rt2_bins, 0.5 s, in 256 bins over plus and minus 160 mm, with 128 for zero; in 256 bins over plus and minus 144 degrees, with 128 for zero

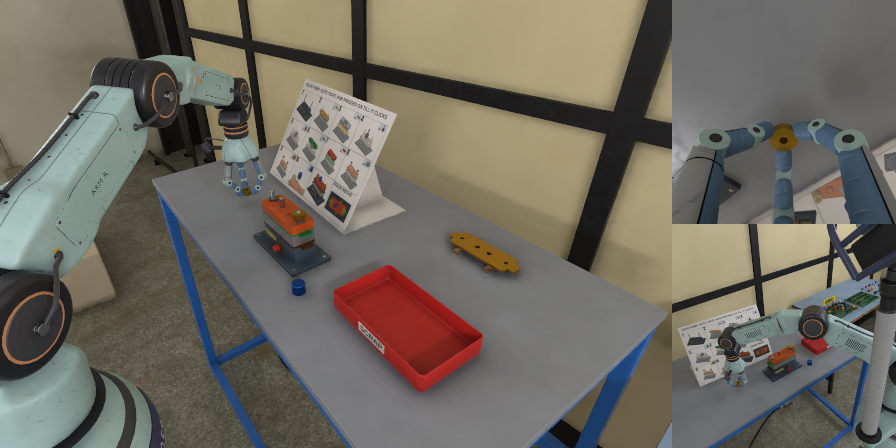R 415 520 51, 0 -1 -100, 93 37 0, 23, tips 0 -20 145, 17 10 145, -17 10 145. Base. Camera 185 -496 568, 37 76 -53, 89 -46 -4

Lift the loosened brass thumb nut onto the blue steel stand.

0 127 138 103 128 128 118 240 128 126 129 130 128 129 125 129 130 128 128 128
